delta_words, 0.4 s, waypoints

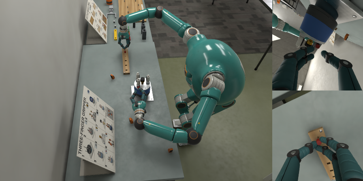R -96 1096 1399, 1 100 -6, 97 -3 -22, 0, tips 0 -9 145, 12 13 148, -12 0 144. L 15 1027 853, -5 -5 100, -89 46 -2, 17, tips 0 18 145, 12 -17 147, -12 -17 146. Base. Camera 1153, 0 77 64, 100 0 0

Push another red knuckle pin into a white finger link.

R left 9 up 38 near 40 tipnear 9 cw 11 tipright 1t500513494i500482492m500496498 L right 0 open 1t500501500i500500500m500500500
